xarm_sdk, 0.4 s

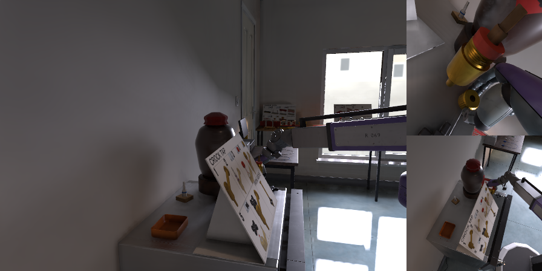R 507 -518 899, 0 0 -100, 100 -10 0, 31, tips 15 23 122, 24 69 123, 6 68 123, -8 29 65, -17 31 57. Base. Camera 594 729 1324, 10 -98 -16, -99 -10 -2
arm.set_servo_cartesian([506.7, -517.9, 899.1, 179.9, -0.1, 84.5])
arm.set_gripper_position(282)
arm.move_thumb(15.2, 22.6, 121.7)
arm.move_index(23.9, 69.0, 123.0)
arm.move_middle(6.2, 68.0, 122.5)
arm.move_ring(-7.6, 28.9, 64.6)
arm.move_little(-16.8, 31.0, 56.7)
base.move(0.0, 0.0, 0.0)

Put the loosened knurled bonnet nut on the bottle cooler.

arm.set_servo_cartesian([506.3, -518.1, 899.2, 179.7, 0.1, 84.8])
arm.set_gripper_position(380)
arm.move_thumb(15.2, 16.2, 121.8)
arm.move_index(24.2, 75.8, 123.1)
arm.move_middle(6.2, 74.6, 122.6)
arm.move_ring(-8.0, 28.9, 65.9)
arm.move_little(-16.5, 30.6, 58.6)
